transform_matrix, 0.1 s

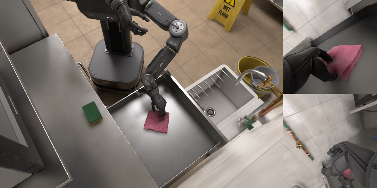R 450 321 499, 0 91 -42, 100 0 0, 44, tips 12 11 105, 20 68 106, 5 67 106, -8 34 56, -18 33 50. L 609 424 18, 28 5 -96, -56 -80 -21, 38, tips 13 -15 104, 20 -65 106, 5 -66 105, -8 -34 54, -18 -33 49. Camera 1042 416 1141, -42 -8 -90, -18 98 0
right matrix: -0.001 1.000 0.004 0.450 0.417 -0.004 0.909 0.321 0.909 0.002 -0.417 0.499; gripper: 0.044; thumb: 0.012 0.011 0.105; index: 0.020 0.068 0.106; middle: 0.005 0.067 0.106; ring: -0.008 0.034 0.056; little: -0.018 0.033 0.050
left matrix: 0.780 -0.559 0.281 0.609 -0.594 -0.803 0.054 0.424 0.196 -0.209 -0.958 0.018; gripper: 0.038; thumb: 0.013 -0.015 0.104; index: 0.020 -0.065 0.106; middle: 0.005 -0.066 0.105; ring: -0.008 -0.034 0.054; little: -0.018 -0.033 0.049

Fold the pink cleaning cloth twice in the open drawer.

right matrix: 0.000 1.000 0.005 0.450 0.417 -0.004 0.909 0.321 0.909 0.002 -0.417 0.499
left matrix: 0.762 -0.578 0.292 0.610 -0.618 -0.784 0.059 0.418 0.194 -0.225 -0.955 0.017; gripper: 0.057; thumb: 0.013 -0.001 0.104; index: 0.020 -0.076 0.105; middle: 0.005 -0.076 0.105; ring: -0.008 -0.034 0.056
